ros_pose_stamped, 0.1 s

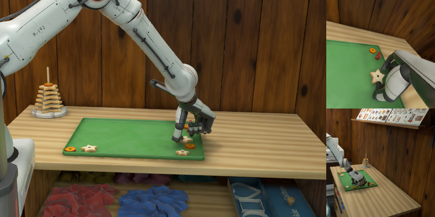R 469 -591 13, 12 11 -99, 67 -74 0, 28, tips 23 32 155, 24 101 157, 9 62 105, -14 57 94, -31 55 84. Base. Camera -947 -254 573, 94 -17 -29, -17 -99 3
pose: {position: {x: 0.4686, y: -0.5911, z: 0.0131}, orientation: {x: -0.930, y: -0.357, z: -0.078, w: 0.031}}
gripper: {position: 0.0277}
thumb: {thumb_x: 0.0235, thumb_y: 0.0324, thumb_z: 0.1545}
index: {index_x: 0.0236, index_y: 0.1011, index_z: 0.1566}
middle: {middle_x: 0.0087, middle_y: 0.0618, middle_z: 0.1050}
ring: {ring_x: -0.0137, ring_y: 0.0568, ring_z: 0.0936}
little: {little_x: -0.0305, little_y: 0.0555, little_z: 0.0842}
base: {forward: 0.0000, left: 0.0000, turn_left: 0.000}

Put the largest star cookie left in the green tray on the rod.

pose: {position: {x: 0.4685, y: -0.5915, z: 0.0019}, orientation: {x: -0.929, y: -0.362, z: -0.080, w: 0.027}}
gripper: {position: 0.0283}
thumb: {thumb_x: 0.0233, thumb_y: 0.0322, thumb_z: 0.1552}
index: {index_x: 0.0236, index_y: 0.1011, index_z: 0.1565}
middle: {middle_x: 0.0088, middle_y: 0.0619, middle_z: 0.1045}
ring: {ring_x: -0.0138, ring_y: 0.0573, ring_z: 0.0932}
little: {little_x: -0.0300, little_y: 0.0556, little_z: 0.0841}
base: {forward: -0.0002, left: 0.0000, turn_left: 0.000}
